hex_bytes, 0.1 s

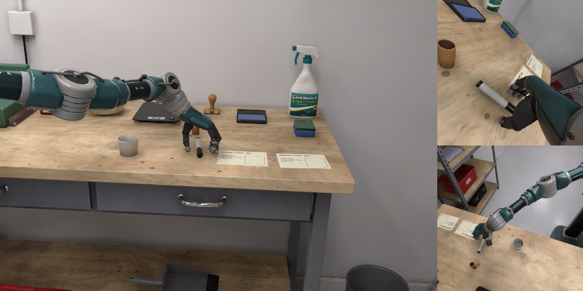R -43 549 1343, 1 100 -1, 99 0 17, 55, tips 15 12 125, 21 81 125, 4 82 126, -13 82 121, -27 83 109. Camera 567, 1 37 93, 100 -3 0

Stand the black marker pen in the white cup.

7DB8018068068107F3A7580081F8008007D48008007D98008007D98008007CC800
